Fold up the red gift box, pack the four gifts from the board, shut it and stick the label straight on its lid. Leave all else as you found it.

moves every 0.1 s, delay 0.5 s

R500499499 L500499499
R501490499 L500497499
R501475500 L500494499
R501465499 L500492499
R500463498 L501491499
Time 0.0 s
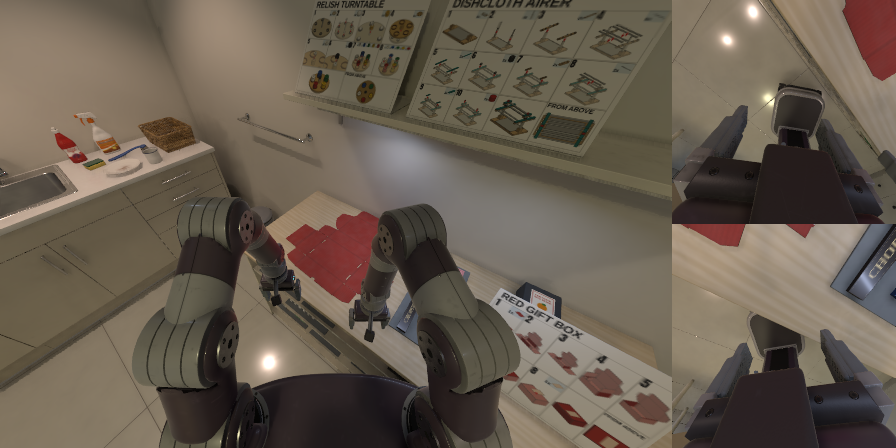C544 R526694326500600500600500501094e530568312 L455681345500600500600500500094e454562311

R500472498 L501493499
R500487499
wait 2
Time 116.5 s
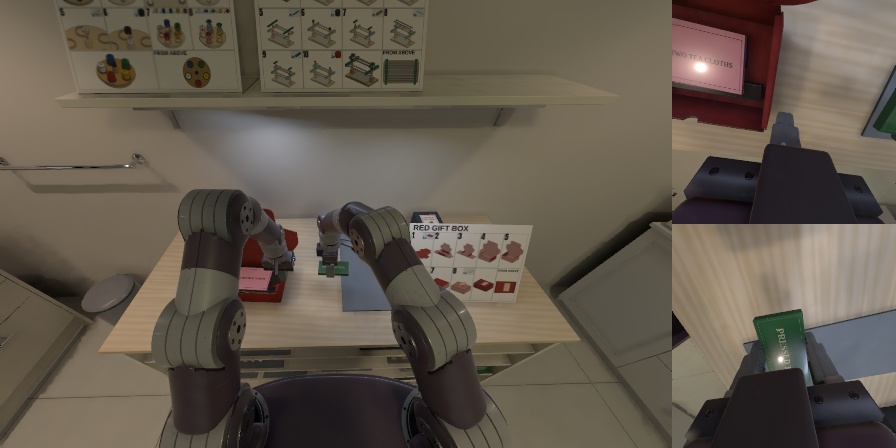C544 R495673369500600500503500600054e519574317 L454674360500600505600500496000e453561314

R497499499500500499500 B499532500
B499542500
B498551501
B498558501
B498562501
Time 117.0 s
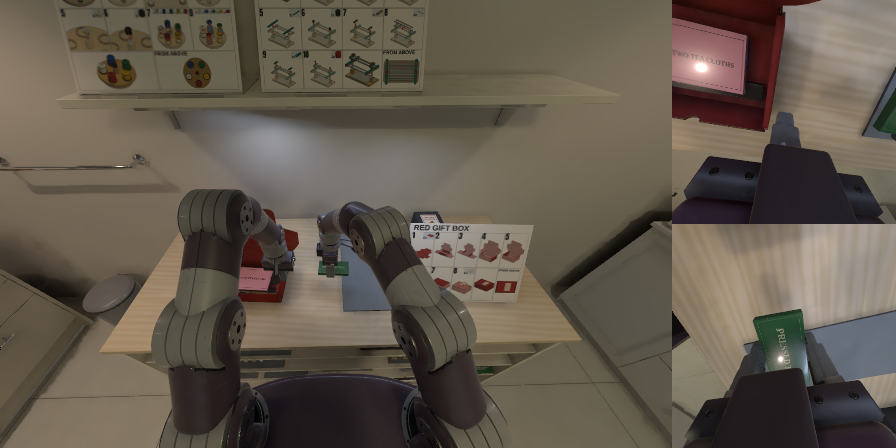C544 R495673369500600501503500600054e518574317 L453674360500600505600500496000e452561314

B498565501
B498566501
B498565500
B498562500
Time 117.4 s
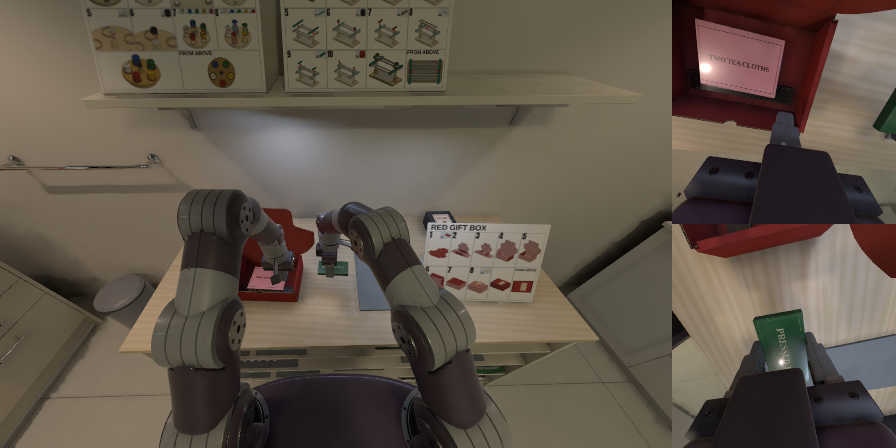C544 R495673369500600500503500600054e515575317 L453674360500600505600500496000e449561314

B498557501
B498550501
B499542500
B499532500
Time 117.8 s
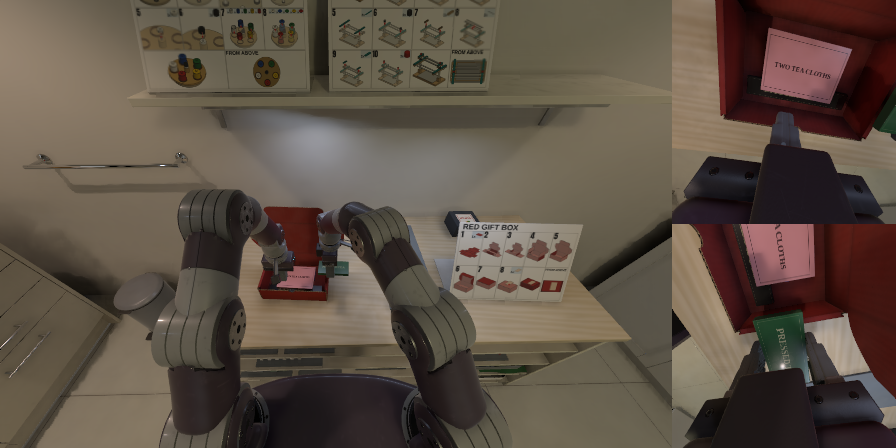C544 R495673369501600500503500600054e519575317 L454674360500600505600500496000e453561314

B499521500
B500509500
hold
hold
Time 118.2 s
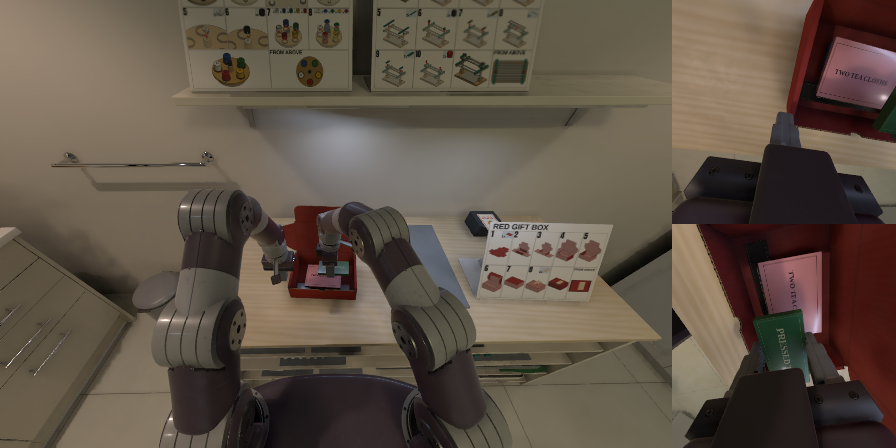C544 R496673369501600500503500600054e520575317 L455674360500600505600500496000e455561314

hold
hold
hold
hold
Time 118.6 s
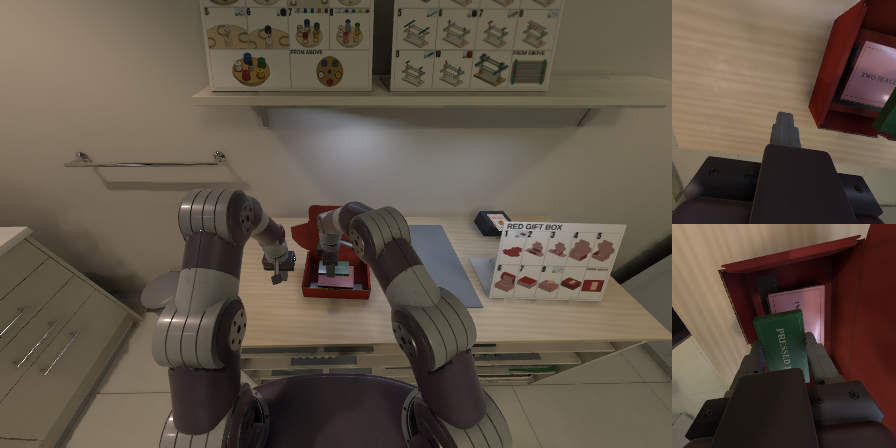C544 R496673369501600500503500600054e521574318 L455674360500600505600500496000e455561314

hold
R505513512
R508529523
R507540519500501501500
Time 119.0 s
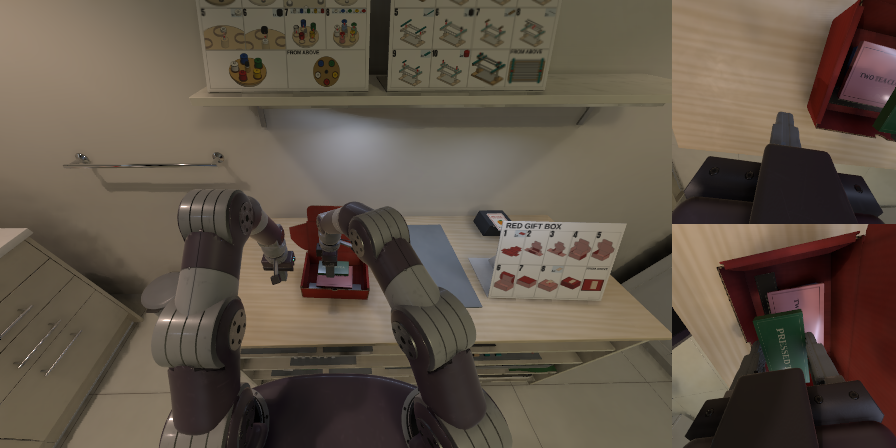C544 R495673369501600500503500600054e519575317 L454674360500600505600500496000e453561314

R503543507
R501532500
R501518498501500500514
R501507499501500500510
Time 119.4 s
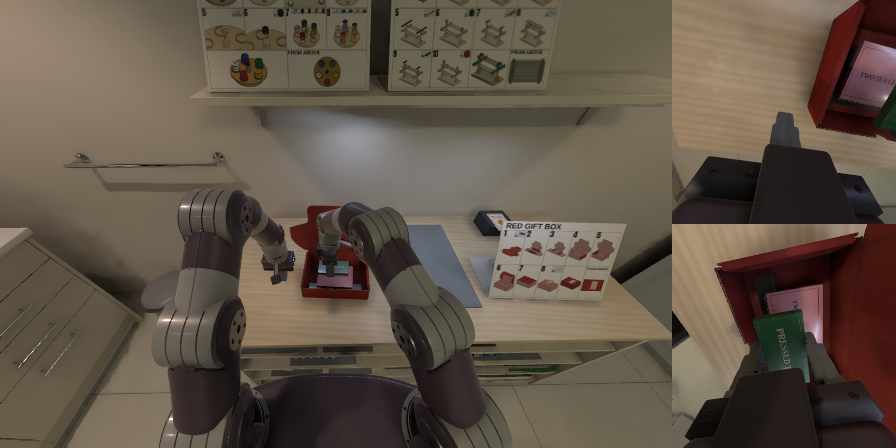C544 R496676371501600500503500600054e519577320 L454674360500600506600500496000e453561315

hold
hold
hold
R500498499
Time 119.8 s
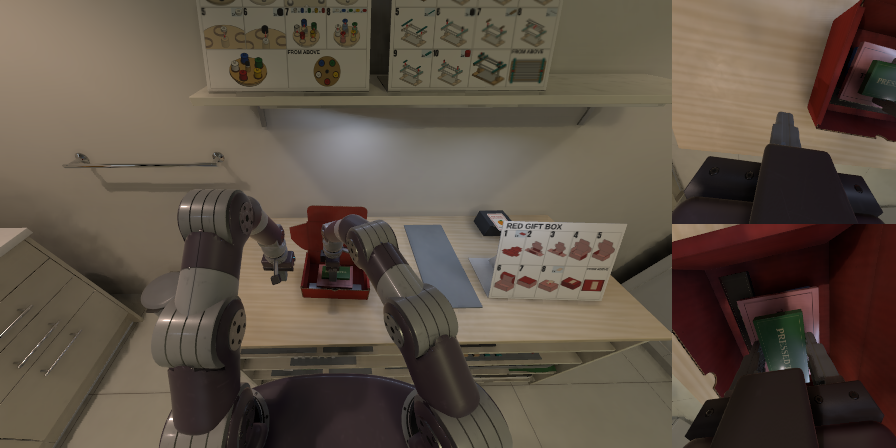C544 R497692375500600499504501600054e518591325 L454674359500600505600500496000e453561314

R500494499
R501481499
R501467499
R501460499
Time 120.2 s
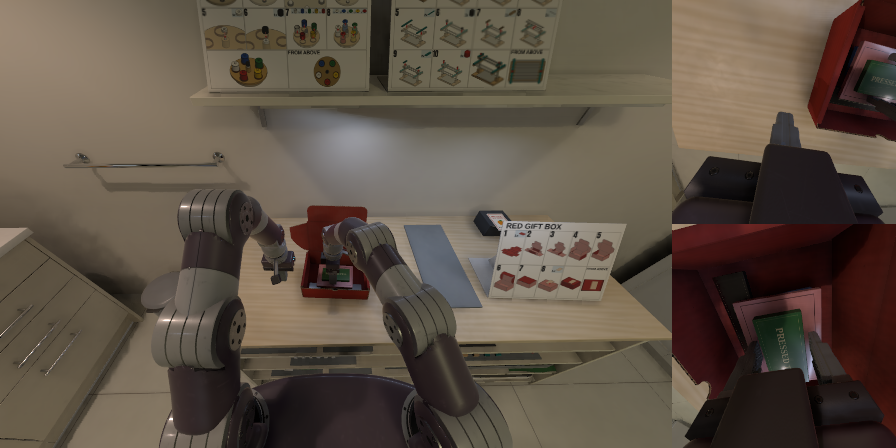C544 R497694376500600500504500600064e518592326 L454674360500600505600500496000e453561314

R501462499
R501477498
R501492499
hold
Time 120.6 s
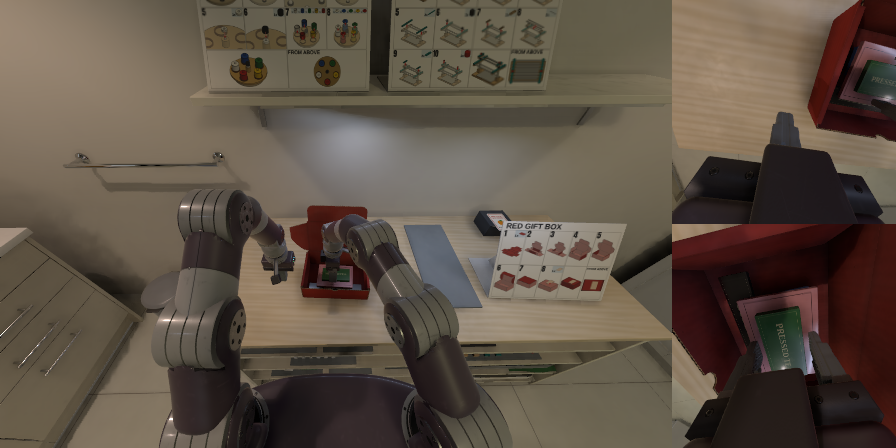C544 R497689376500600501504499600064e519590325 L454674359500600505600500496000e454561314

hold
hold
hold
Re499497504 Le500501500
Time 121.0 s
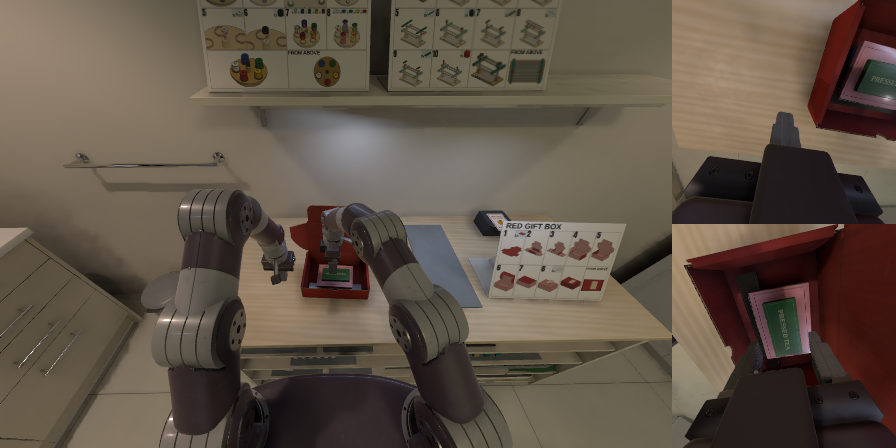C544 R497677376500600501504499600064e520580322 L454674360500600505600500496000e453561314

hold
hold
hold
hold
R511497501504506502460 L499497505504503500500
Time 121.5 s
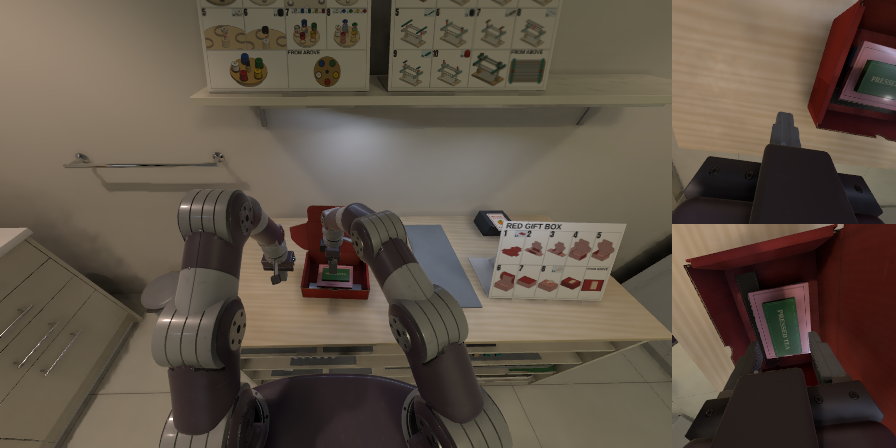C544 R498677376500600500504500600064e520581322 L454674360500600505600500496000e453561314

R522495504508511504460 L497496512509505501500
R528493505510513504460 L496495515511506501500
R529494505510514504476 L496495515511507501500
R527494505510514504500 L496495515511507502500
